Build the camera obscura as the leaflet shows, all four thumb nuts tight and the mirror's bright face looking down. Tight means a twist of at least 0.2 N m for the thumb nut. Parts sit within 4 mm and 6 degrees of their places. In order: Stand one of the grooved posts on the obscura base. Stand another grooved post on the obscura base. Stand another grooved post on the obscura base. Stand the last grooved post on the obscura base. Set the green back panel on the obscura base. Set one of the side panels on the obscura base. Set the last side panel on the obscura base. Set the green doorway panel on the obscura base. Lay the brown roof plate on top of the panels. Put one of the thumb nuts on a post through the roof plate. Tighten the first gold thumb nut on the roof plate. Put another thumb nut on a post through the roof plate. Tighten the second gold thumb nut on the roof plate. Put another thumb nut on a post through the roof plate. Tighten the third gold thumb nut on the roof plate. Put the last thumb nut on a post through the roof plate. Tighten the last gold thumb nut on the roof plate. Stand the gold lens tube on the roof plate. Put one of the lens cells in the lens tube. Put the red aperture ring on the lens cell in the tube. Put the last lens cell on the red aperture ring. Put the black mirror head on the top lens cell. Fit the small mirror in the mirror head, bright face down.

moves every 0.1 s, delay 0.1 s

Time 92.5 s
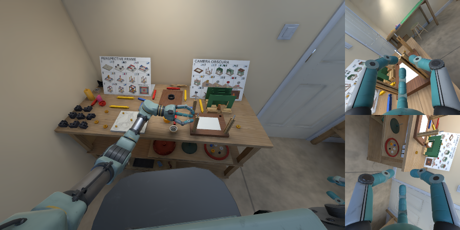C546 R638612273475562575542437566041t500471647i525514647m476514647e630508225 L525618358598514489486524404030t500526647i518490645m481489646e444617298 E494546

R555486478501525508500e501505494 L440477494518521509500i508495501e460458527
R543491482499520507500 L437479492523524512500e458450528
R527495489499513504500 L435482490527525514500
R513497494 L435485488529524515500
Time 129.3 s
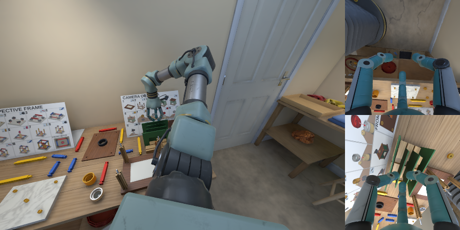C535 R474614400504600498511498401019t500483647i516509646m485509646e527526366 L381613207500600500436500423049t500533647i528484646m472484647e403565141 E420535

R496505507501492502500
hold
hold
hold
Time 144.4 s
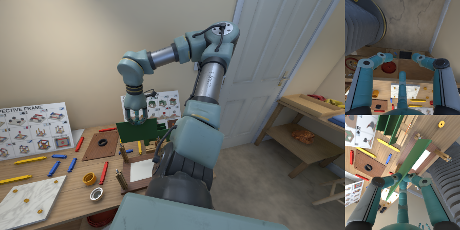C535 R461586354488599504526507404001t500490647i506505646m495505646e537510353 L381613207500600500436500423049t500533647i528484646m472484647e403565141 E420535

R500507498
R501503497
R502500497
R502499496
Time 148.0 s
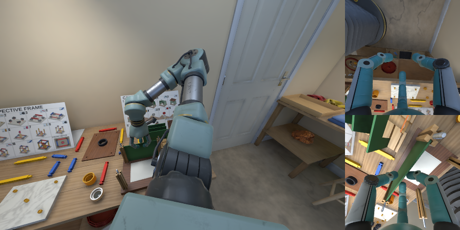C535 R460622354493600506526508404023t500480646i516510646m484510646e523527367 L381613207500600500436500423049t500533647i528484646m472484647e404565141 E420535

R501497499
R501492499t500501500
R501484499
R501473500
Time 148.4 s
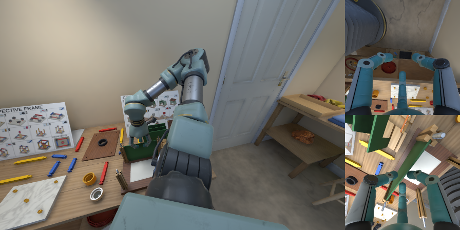C535 R460621354493600506526508404024t500480646i517510647m483510646e523527367 L381613207500600500436500423049t500533647i528484646m472484647e404565141 E420535

R502466502t500502500i498499500m502499500
R503467515499499499500t500502499i496497498m504498498
R505473530498499498500t500501500i498499500m502499500
R510487547497499496500t500502499i496498498m503498498
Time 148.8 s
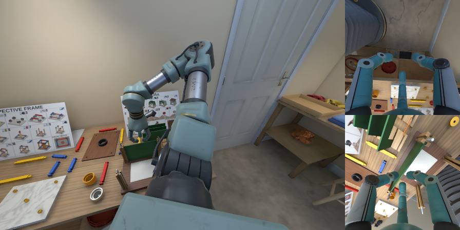C535 R460613355493600506526508404021t500482646i516509646m484509646e526521364 L381613207500600500436500423049t500533647i528484646m472484647e404565141 E420535

R515499557496499496500t500500501i501501501m499500501
R520508563497499496500t500502500i496498499m503498499
R524511564498499497500t500506498i492495497m508496497
R525512563t500499501i502501501m499501501
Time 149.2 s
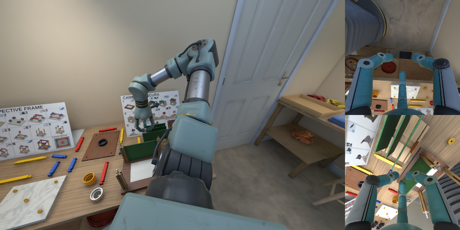C535 R465611374497600501528502404016t500483646i513508646m486508645e529520362 L381613207500600500436500423049t500533647i528484646m472484647e404565141 E420535

R524511559500500498500
R520510547500500498500
R515509534t500499500
R510506521
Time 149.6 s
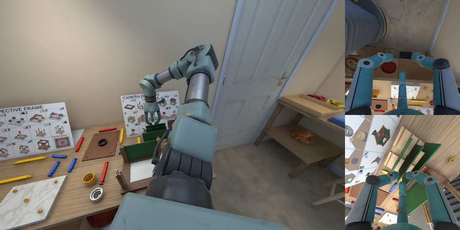C535 R472615393499600500528500404019t500482647i515509647m485509646e529524364 L381613207500600500436500423049t500533647i528484646m472484647e403565141 E420535

R506503511
hold
R502499501
hold
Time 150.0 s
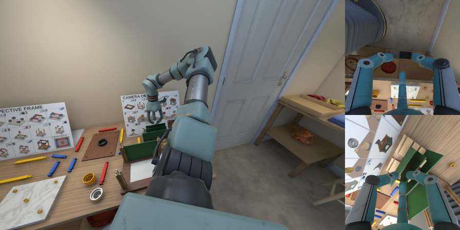C535 R474617397500600500528500404020t500482646i516509647m485509646e529526365 L381613207500600500436500423049t500533647i528484646m472484647e404565141 E420535

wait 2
R501505498500501500500
R501512498500502500500
R501520498
R502522499
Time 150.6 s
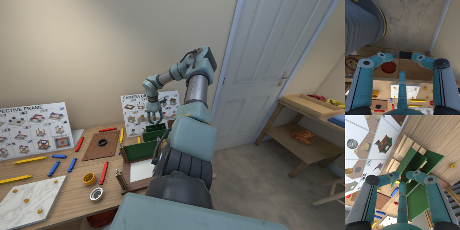C535 R474618397500600500527500404020t500482646i516509647m485509646e528526365 L381613207500600500436500423049t500533647i528484646m472484647e404565141 E420535

R501519499
R501514499
R501508499
hold
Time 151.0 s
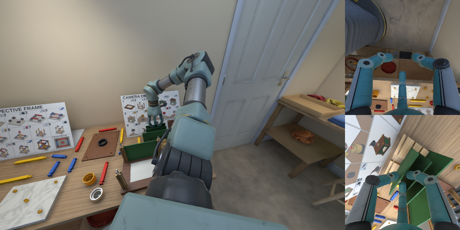C535 R474625397500600500526500404020t500482646i516509647m485509646e527530367 L381613207500600500436500423049t500533647i528484646m472484647e404565141 E420535

hold
R501499499
Rt500504500i496498500m503498500
Rt500505500i496497500m504498500
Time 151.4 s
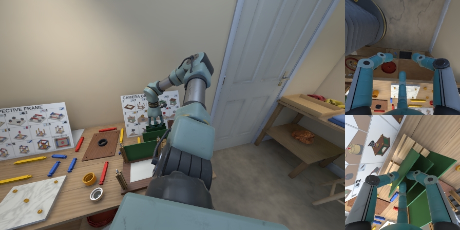C535 R474627397500600500526500404019t500482646i516509647m485509646e527531367 L381613207500600500436500423049t500533647i528484646m472484647e404565141 E420535

Ri495497500m504498500
Rt500505500i495497500m504497500
Rt500505500i495497500m504497500
Rt500503500i495497500m504497500
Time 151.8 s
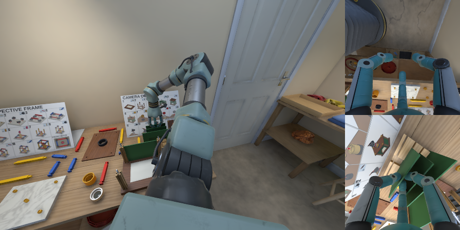C535 R474627397500600500526500404008t500488647i510506647m489506647e527531367 L381613207500600500436500423049t500533647i528484646m472484647e404565141 E420535

Rt500499500i494496500m500499500
R501495499t500503499i497497498m503498499
R501490499t500508496i493495494m507495495
R501480499t500512494i488492491m513493492
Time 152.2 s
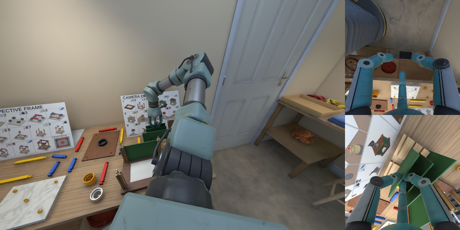C535 R474627397500600500526500404005t500487647i507505648m491506647e527531367 L381613207500600500436500423049t500533647i528484646m472484647e404565141 E420535

R501470499t500513493i487491490m513492491
R501456499t500512494i488491492m512492493e506481491
R502445498m511492493e507476488
R501437497
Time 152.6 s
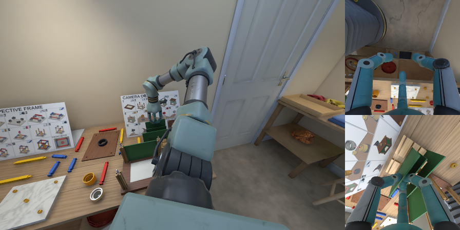C535 R474617397500600500526500404001t500490647i505505646m494505645e528527365 L381614207500600500436500423049t500533647i528484646m472484647e404565141 E420535

R501435497
R501440497
R501449497
R501463498
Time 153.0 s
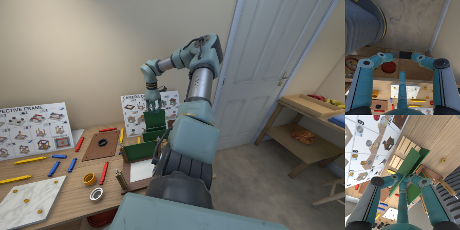C535 R474597397500600501526501404001t500490647i505505646m493505646e531517360 L381614207500600500436500423049t500533647i528484646m472484647e404565141 E420535

R500475499
R500486499
hold
hold
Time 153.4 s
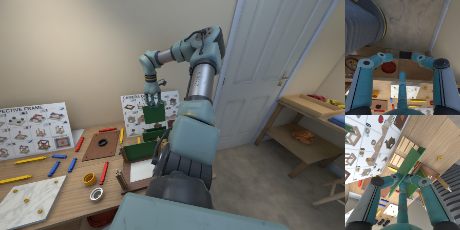C535 R474589397500600500526500404001t500490647i505505646m493505646e530512357 L381614207500600500436500423049t500533647i528484646m472484647e404565141 E420535

hold
R499493491501495501500
R496487481501488501500
R490481466503478502500
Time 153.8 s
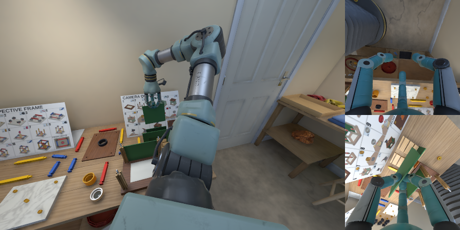C535 R474589395500600500528500404001t500490647i505505646m493505646e531512357 L381614207500600500436500423049t500533647i528484646m472484647e404565141 E420535

R485479453503469503500
R481479445504464503500
R479481442504461503500
R477483442503461502500
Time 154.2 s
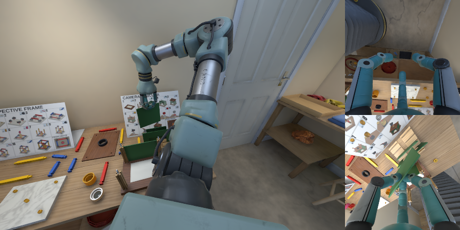C535 R468582381496600504558505419001t500490647i505505646m494505646e534508353 L381614207500600500436500423049t500533647i528484646m472484647e404565141 E420535

R476485443503461502500
R474485444502461501500
R474486445501461500500
R472488445500460499500
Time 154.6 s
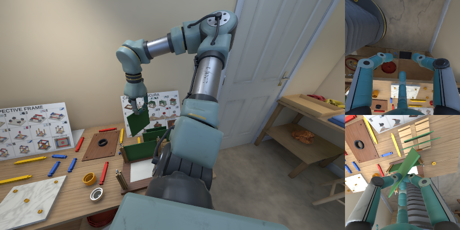C535 R460578363493600505587509452001t500490647i505505646m494505646e533505350 L381614207500600500436500423049t500533647i528484646m472484647e403565141 E420535

R471491444499460499500
R470494443498460498500
R470498444497462498500
R471505449496465498500
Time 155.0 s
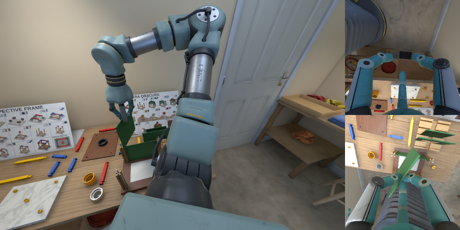C535 R450575346494600502600506494001t500490647i505505646m494505646e525502351 L381614207500600500436500423049t500533647i528484646m472484647e404565141 E420535

R473512458495471499500
R481514475493481499500i490491493
R490512491492490499500
R496507502493497499500
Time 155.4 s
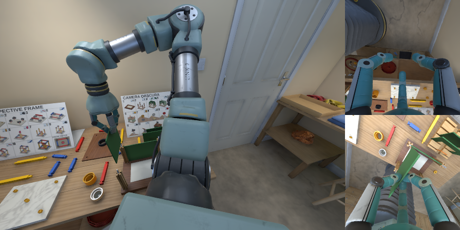C535 R442579333497600495597504525001t500490647i505505646m494505645e512502353 L381614207500600500436500423049t500533647i528484646m472484647e404565141 E420535

R500504505495499499500
hold
Ri488492492
R500499499
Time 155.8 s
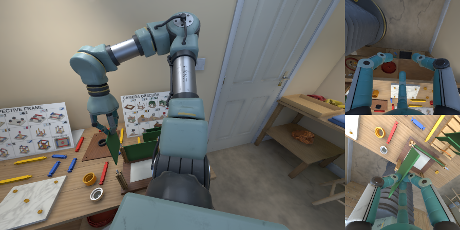C535 R442581334498599489596505526001t500490647i505505646m494505645e510505356 L381614207500600500436500423049t500533647i528484646m472484647e404565141 E420535

hold
hold
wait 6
R502500499499500501500
R502503498
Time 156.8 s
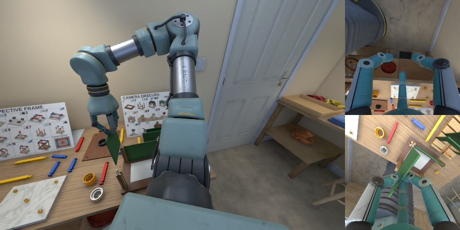C535 R441581334498599489596505526001t500490647i505505646m494505645e510505356 L381614207500600500436500423049t500533647i528484646m472484647e404565141 E420535

R502509498
R501514498
R500517498
R500516497
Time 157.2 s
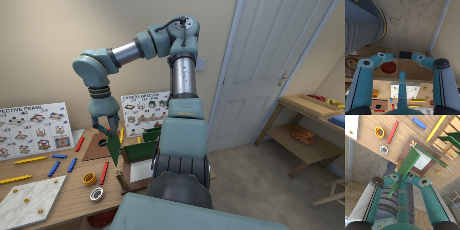C535 R442583334497599488596506526001t500490647i505505646m494505645e510507357 L381614207500600500436500423049t500533647i528484646m472484647e404565141 E420535

R501513497
R502509497
R503505498
R504502499
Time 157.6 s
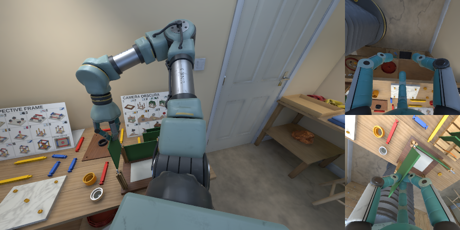C535 R441589333497599488596506526001t500490647i505505646m494505645e508508358 L381614207500600500436500423049t500533647i528484646m472484647e404565141 E420535

R504501500
R503500501
R501501501
R499502502
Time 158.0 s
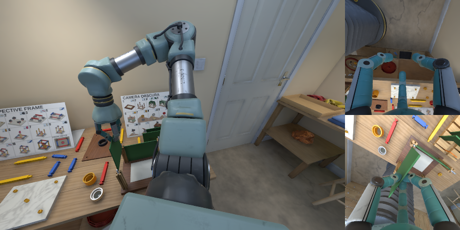C535 R442590333497599488596506526001t500490647i505505646m494505645e509509359 L381614207500600500436500423049t500533647i528484646m472484647e404565141 E420535

R499503500502500501500
R499502498504500501500
R502501496
R503500496503500501500
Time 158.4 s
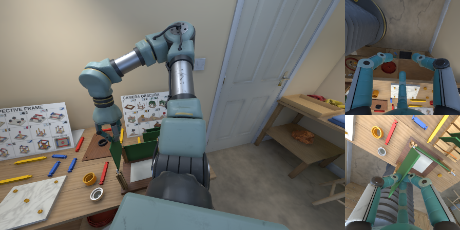C535 R442591334497599490596506526001t500490647i505505646m494505645e508509359 L381614207500600500436500423049t500533647i528484646m472484647e404565141 E420535

R503501497502500501500
R502501497502500501500
R501502496503500501500
R502503494
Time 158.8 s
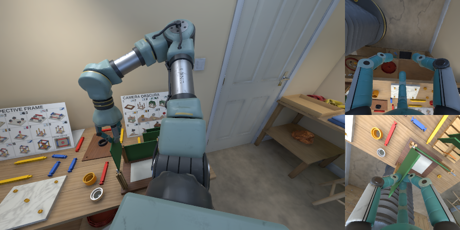C535 R442592333496600492596506527001t500490647i505505646m494505645e508508358 L381614207500600500436500423049t500533647i528484646m472484647e404565141 E420535

hold
R502500497501500500500
hold
hold
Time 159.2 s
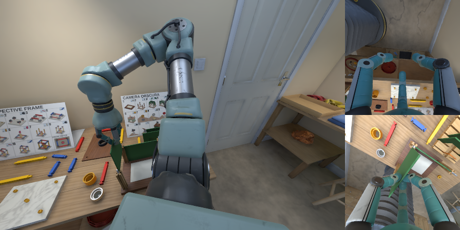C535 R442593332495600495596506527001t500490647i505505646m494505645e507507358 L381614207500600500436500423049t500533647i528484646m472484647e404565141 E420535

R501506498 L494495507500505500500t500496500i497502500m503502500
R501514498 L485492517500512500500t500488500i490506500m510506500
R501527497i489491492 L471492533500522500500t500488500i490506500m510506500
R501536498 L460495545500530500500i493504500
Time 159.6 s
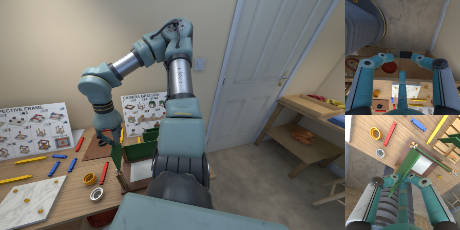C535 R442594332496600495596506527001t500490647i505505646m494505645e506508358 L380613208500600500434500425046t500531647i527485646m473484647e403564143 E420535

R501543499 L452498552500535501500t500494498i493504497m507504497
R501545500 L451501551500536501500t500497500i497501500m503501500
R502545500 L457503543501532501500t500495498i494503498m505503498
R502543499 L467505532501525501500t500490496i488507494m513507494
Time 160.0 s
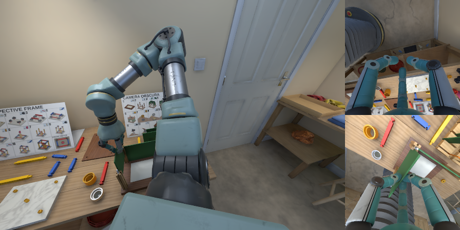C535 R442606332496600495596505527001t500490647i505505646m494505645e500513361 L368612222501600500414500449022t500519646i517491645m483490645e398559162 E420535

R502536498 L480504519501516501500t500499500i498501500m502501500
R501528498t500509495i492493494m509494494 Lt500495498i494504497m506504497
R501516499t500503498i497498498m503498498 Lt500506503i507496504m493496504
R501507499t500499500i501500500m499500500
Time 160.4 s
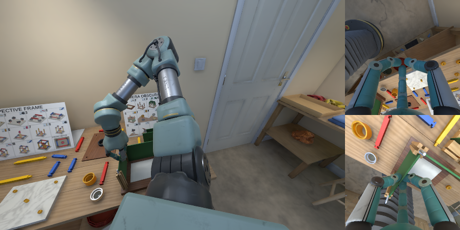C535 R443621331496600495596505527001t500490647i505505646m494505645e494519363 L357614233501600500403501475008t500513644i510494644m490494644e397557174 E420535

Rt500498500i502501500m498501500
Rt500497500i503502500m497502500
Rt500496500i504502500m496502500
Rt500492499i510505500m492504500
